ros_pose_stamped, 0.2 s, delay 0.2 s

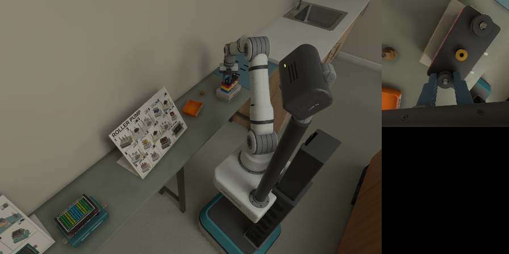R 542 -328 1019, 0 -1 -100, -73 -69 0, 25. Base. Camera -185 663 1947, 48 -44 -75, -68 -73 0
pose: {position: {x: 0.5421, y: -0.3280, z: 1.0193}, orientation: {x: 0.919, y: -0.395, z: 0.000, w: 0.003}}
gripper: {position: 0.0248}
base: {forward: 0.0000, left: 0.0000, turn_left: 0.000}

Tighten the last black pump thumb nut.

pose: {position: {x: 0.5423, y: -0.3281, z: 1.0201}, orientation: {x: 0.652, y: -0.758, z: -0.001, w: 0.003}}
gripper: {position: 0.0120}
base: {forward: 0.0001, left: 0.0000, turn_left: 0.000}
